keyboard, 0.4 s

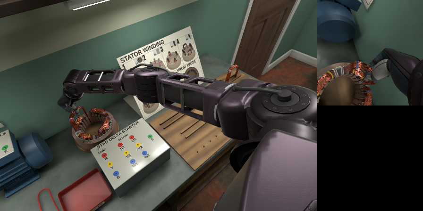R -365 550 471, 6 100 6, -96 4 27, 4, tips 12 25 105, 14 45 106, 6 37 58, -8 34 52, -18 34 47. Base. Camera 674, -3 74 67, 100 4 0

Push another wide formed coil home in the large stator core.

> a1 f8 x3
